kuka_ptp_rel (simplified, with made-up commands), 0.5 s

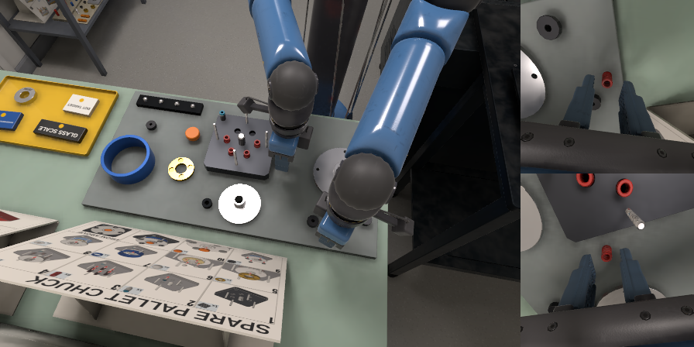R joints -25 19 76 0 -95 -65, 507 -18 58, 0 0 -100, -100 0 0, 32. L joints -10 40 40 0 -80 -94, 640 112 59, 0 0 -100, 97 -26 0, 32. Torso joints 811. Base. Camera 853 40 659, -44 -14 -89, -29 96 -1

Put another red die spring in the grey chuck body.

R: PTP_REL {A1 -0.01, A2 0.33, A3 -4.13, A4 -0.01, A5 3.80, A6 0.01}
